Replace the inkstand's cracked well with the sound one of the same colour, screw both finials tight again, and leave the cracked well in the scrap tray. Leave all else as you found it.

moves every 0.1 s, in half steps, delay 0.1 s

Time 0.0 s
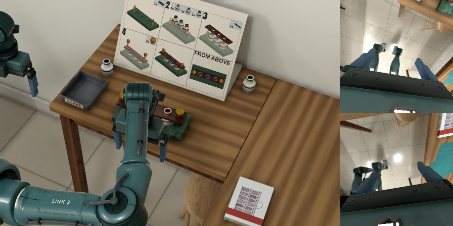C549 R487797471502600500594499467110e481748396 L399785514500600500594500467110e330759524

hold
B502498499
B507494496
B514488492
B521482488
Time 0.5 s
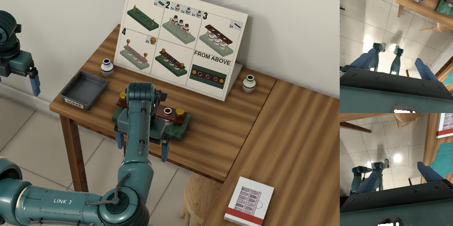C549 R490797471502600500594498466110e484748396 L403785515500600501594500466110e335759526

B527476484
B533471481
B537468479
B539465477
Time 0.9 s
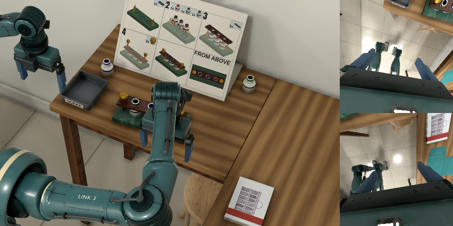C549 R508797472502600500592499461110e498748397 L423785521500600501592500461110e356759536

B541464476
B542463476
B541464476
B539465477
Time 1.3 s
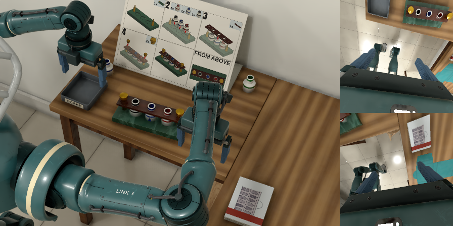C549 R536798472501600500589499454110e516748398 L455785527500600500588500453110e385759546

B535468479
B531472481
B526478484
B520483488
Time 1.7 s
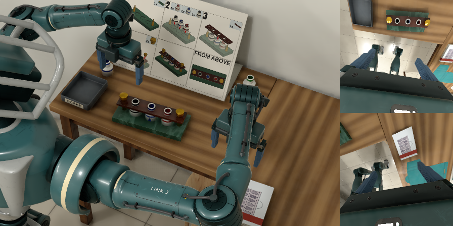C549 R552798470501600500586499449110e531748397 L474785529500600500586500449110e408759553

B514488492
B507494496
hold
hold
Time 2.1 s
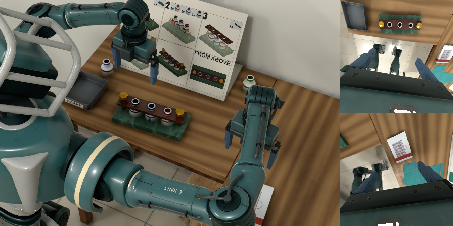C549 R557798470501600500585499448110e535748397 L480785530500600500585500448110e415759554

hold
hold
hold
hold
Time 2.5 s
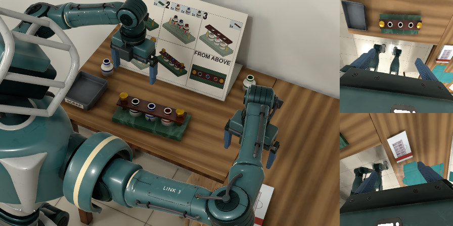C549 R556797470502600500585499448110e535748397 L479785530500600500585500448110e414759554

L495512510500500500488e488496508
L490528522500500500476e474492515
L484540533e463490522
L482548540500500500474e459494523
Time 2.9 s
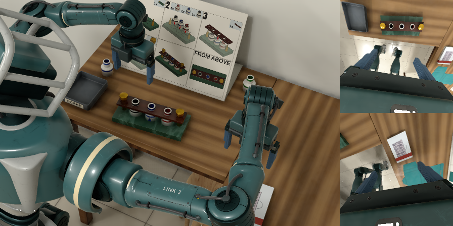C549 R556797470502600500585499448110e535748397 L477791535500600501585500448086e410758557

L480558544
L479568548500500500480
L477572552e460534522
L475574554500500500485
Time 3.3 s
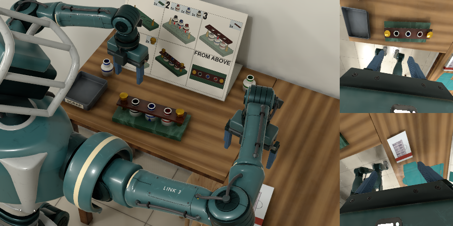C549 R556798470502600500585499448110e535748397 L473804544500600501585500448062e401763562

L477572550
L482570543500500500489
L488568529
L493566517
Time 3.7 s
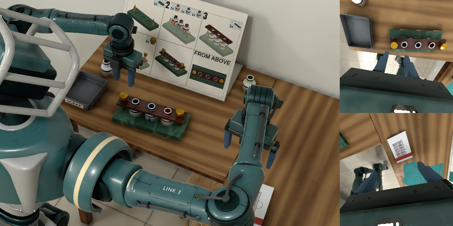C549 R556797470502600500585499448110e535748397 L469819553500600500585500448042e395771565

L498558507
L499544501
L499524499
hold
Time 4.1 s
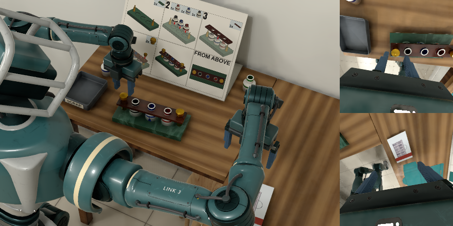C549 R556797470502600500585499448110e535748397 L468829554500600501585500448042e394776565

hold
L500504500500500500503
L500510500500500500496
L500518500
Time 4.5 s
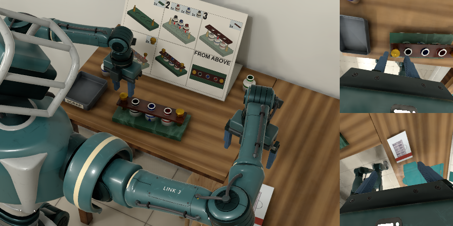C549 R556797470502600500585499448110e535748397 L468830554500600501585500448041e394776565

L500520500500500500494
L499522499e497504500
L497520497
L499516499
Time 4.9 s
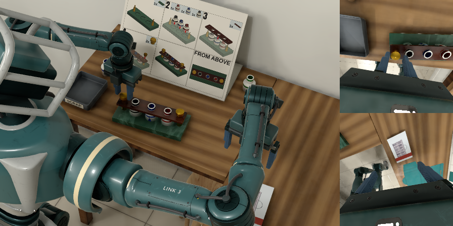C549 R556797470502600500585499448110e535748397 L468834554500600501585500448035e394778564

L497512500
L499506501
hold
hold
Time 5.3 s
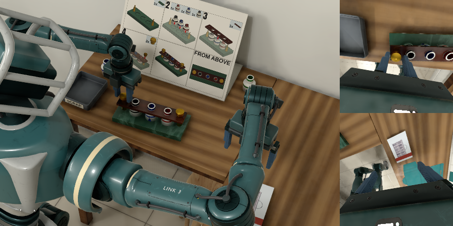C549 R556797470502600500585499448110e535748397 L468836554500600501585500448035e394779564

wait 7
L500500500500500500493
hold
hold
hold
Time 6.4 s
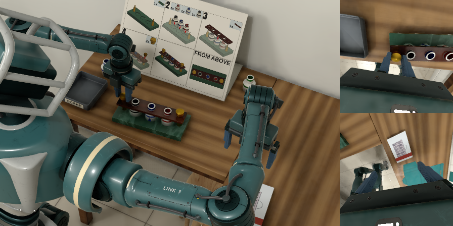C549 R556797470502600500585499448110e535748397 L468836554500600501585500448028e394779564

L500502500500500500494
hold
L503500500
hold
hold
hold
L501500501500500500505
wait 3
L500500500
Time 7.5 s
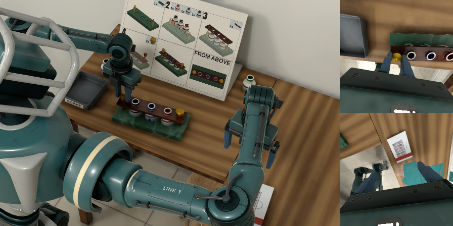C549 R556797470502600500585499448110e535748397 L468836554500600501585501448026e394779564

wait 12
L500500500500494500500
L500500500500482500500
L500500500500472500500
L500500500500468500500
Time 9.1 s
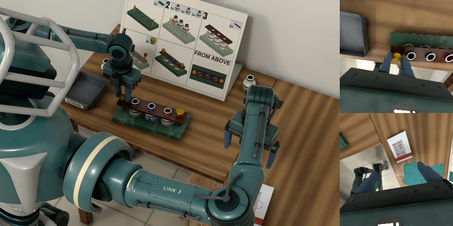C549 R556797470502600500585499448110e535748397 L468836554500600501589501455026e394779564

L500500500500468500500
L500500500500468500500
L499500501500468500500
L499500501500470500500
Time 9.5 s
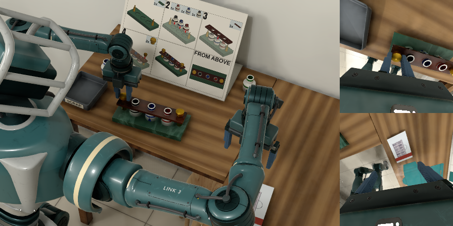C549 R556797470502600500585499448110e535748397 L468836554500600500597500477026e394780564

L499500501500470500500
L500500500500468500500
L500500500500468500500
L500500500500470500500
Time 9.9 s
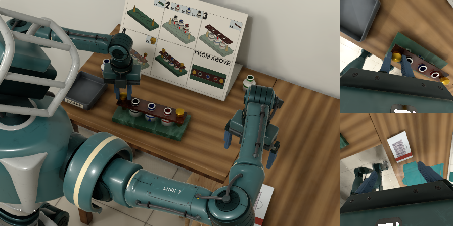C549 R556797470502600500585499448110e535748397 L468836554500600500600500500026e394781564

L499500501500470500500
L500500500500468500500
L500500500500468500500
L500500500500470500500
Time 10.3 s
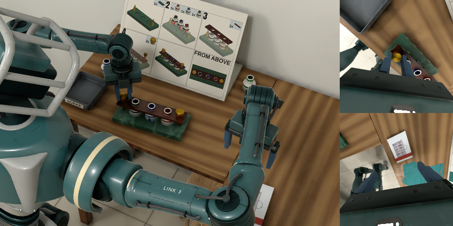C549 R556797470502600500585499448110e535748397 L468836554499600500597500524026e394782564

L500500500500470500500
L500500500500468500500
L500500500500474500500
hold
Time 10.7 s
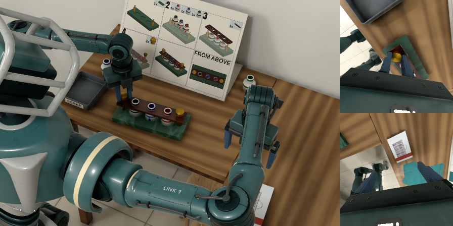C549 R556797470502600500585499448110e535748397 L469836554499600500589500545026e394783564

hold
L500500500500500500515
hold
hold
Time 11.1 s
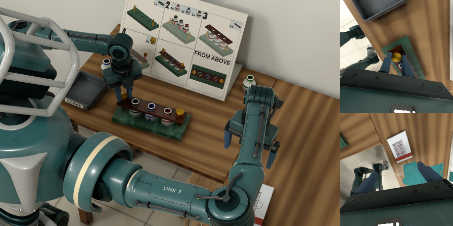C549 R556797470502600500585499448110e535748397 L469836554499600500588501548034e394783564

hold
hold
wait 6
L500500500500512500500
L499500501500536500500
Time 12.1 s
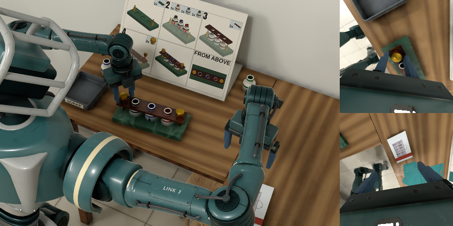C549 R556797470502600500585499448110e535748397 L469836554499600500588500547041e394783564

L499500501500554500500
L499500501500562500500
L501500501500564500500
L501500501500562500500
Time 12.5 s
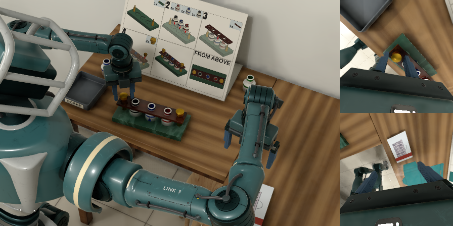C549 R556797470502600500585499448110e535748397 L468836554500600500600500508041e394782564

L500500500500562500500
L499500501500562500500
L499500501500562500500
L499500501500562500500
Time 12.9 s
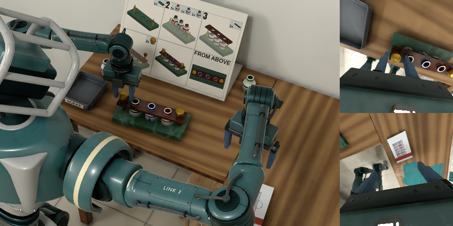C549 R556797470502600500585499448110e535748397 L468836554500600500593500463041e394781564

L500500500500562500500
L500500500500562500500
L500500500500564500500
L500500500500562500500
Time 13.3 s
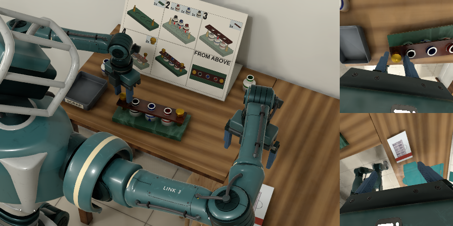C549 R556797470502600500585499448110e535748397 L468836555500600500566500425041e394781564

L500500500500562500500
L500500500500562500500
L500500500500562500500
L500500500500562500500
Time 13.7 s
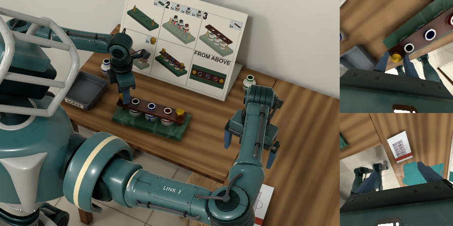C549 R556797470502600500585499448110e535748397 L468836555500600500526500403041e394781564

L500500500500562500500
L500500500500562500500
L500500500500562500500
L500500500500562500500
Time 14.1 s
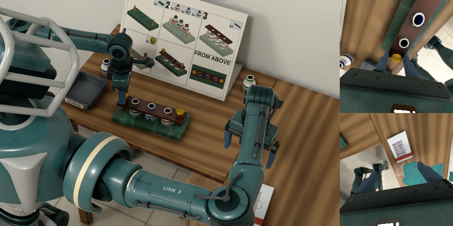C549 R556797470502600500585499448110e535748397 L468836555500600500480500402041e394780564

L501500501500562500500
L501500501500562500500
L500500500500564500500
L499500499500562500500
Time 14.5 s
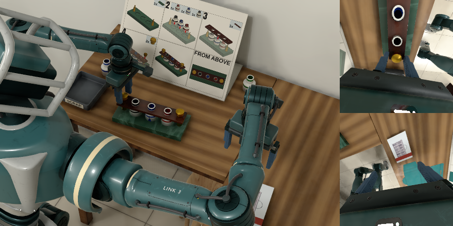C549 R556797470502600500585499448110e535748397 L468836555500600500438500421041e394780564

L499500499500562500500
L500500500500550500500
L499500501500526500500
L499500501500508500500
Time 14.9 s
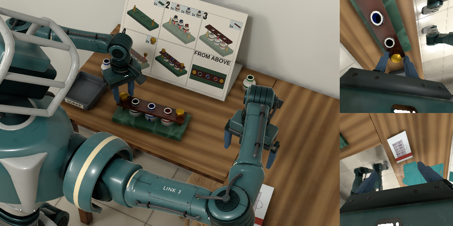C549 R556797470502600500585499448110e535748397 L468836555500600500413500452041e394779564

L500500500
hold
hold
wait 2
L500500500500500500495
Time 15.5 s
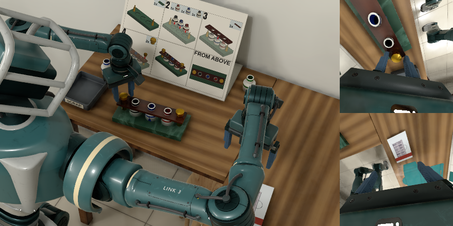C549 R556797470502600500585499448110e535748397 L468836555500600500412500453041e394779564

hold
L500500500500500500495
hold
L500500500500500500495
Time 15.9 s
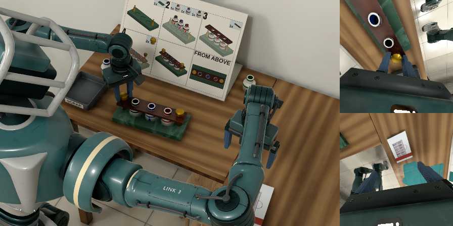C549 R556797470502600500585499448110e535748397 L468836555500600500412500453027e394779564

hold
L500500500500500500495
hold
hold
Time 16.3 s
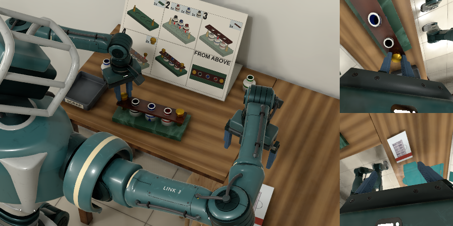C549 R556797470502600500585499448110e535748397 L468836555500600500412500453026e394779564

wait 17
L500500500500484500500
L500500500500454500500
L500500500500432500500
L500500500500424500500
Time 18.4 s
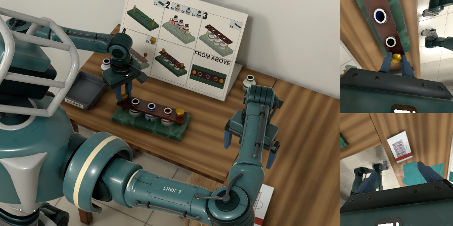C549 R556797470502600500585499448110e535748397 L468836555500600500434500425026e394780564

L500500500500422500500
L500500500500420500500
L500500500500422500500
L500500500500422500500
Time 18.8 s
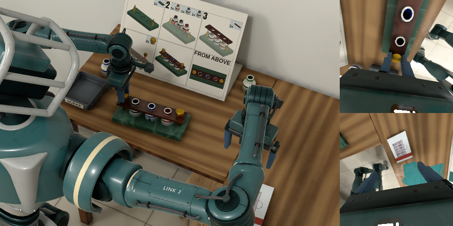C549 R556797470502600500585499448110e535748397 L468836555501600500479500402026e394783564

L500500500500422500500
L500500500500420500500
L500500500500422500500
L500500500500422500500
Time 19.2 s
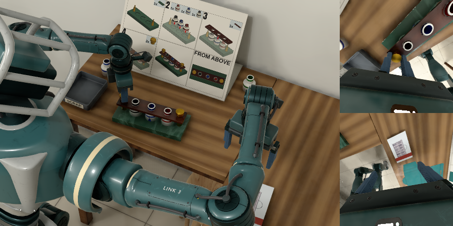C549 R556797470502600500585499448110e535748397 L468836555500600500536500407026e394785563

L500500500500422500500
L500500500500422500500
L500500500500422500500
L500500500500420500500
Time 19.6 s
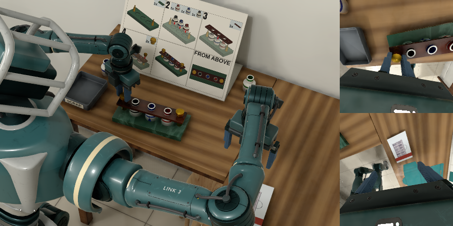C549 R556797470502600500585499448110e535748397 L468836554500600500581500442026e394787563

L500500500500420500500
L500500500500422500500
L500500500500422500500
L500500500500422500500
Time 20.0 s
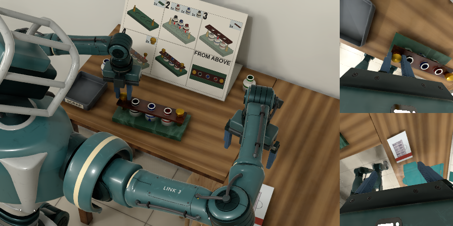C549 R556797470502600500585499448110e535748397 L468836554500600501600500497026e394790562

L500500500500422500500
L500500500500422500500
L500500500500422500500
L500500500500422500500
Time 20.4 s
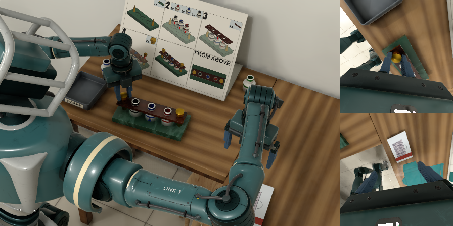C549 R556797470502600500585499448110e535748397 L468836554500600500585500552026e394794560

L500500500500436500500
L500500500500466500500
hold
hold
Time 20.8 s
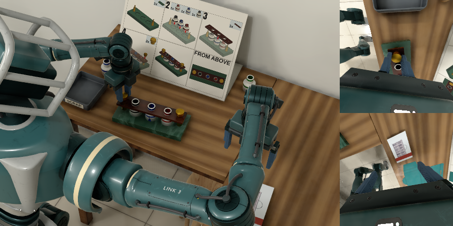C549 R556797470502600500585499448110e535748397 L469836554500600500566500575026e395795560

L500500500500500500500
hold
L500498500
hold
hold
L499496501
hold
L500500500
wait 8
L499500501
hold
hold
hold
hold
hold
hold
L500500500
hold
hold
L500500500500500500514
hold
hold
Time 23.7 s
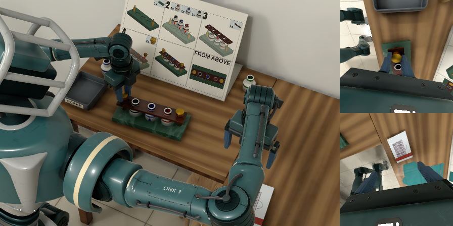C549 R556797470502600500585499448110e535748397 L469836554500600500566500575033e395796560

hold
hold
hold
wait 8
L500500500500510500500
